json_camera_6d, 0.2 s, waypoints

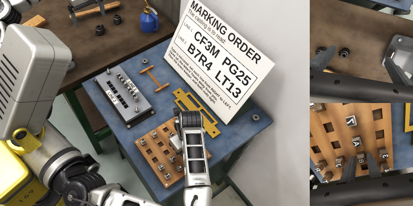R 104 164 937, 2 53 84, 83 -48 29, 25. L -270 -353 1111, 2 53 85, -83 48 -28, 110. Base. Camera 912, -2 -53 -85
{"right": {"position": [0.104, 0.164, 0.937], "rotation": [-0.558, -0.696, 0.452, 0.830, -0.479, 0.286], "gripper": 0.025}, "left": {"position": [-0.270, -0.353, 1.111], "rotation": [0.559, 0.695, -0.451, -0.829, 0.482, -0.284], "gripper": 0.110}, "base": [0.000, 0.000, 0.000]}

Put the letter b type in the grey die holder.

{"right": {"position": [0.105, 0.164, 0.937], "rotation": [-0.558, -0.696, 0.451, 0.830, -0.480, 0.285], "gripper": 0.000}, "left": {"position": [-0.270, -0.353, 1.111], "rotation": [0.559, 0.695, -0.451, -0.829, 0.482, -0.284], "gripper": 0.110}, "base": [0.000, 0.000, 0.000]}
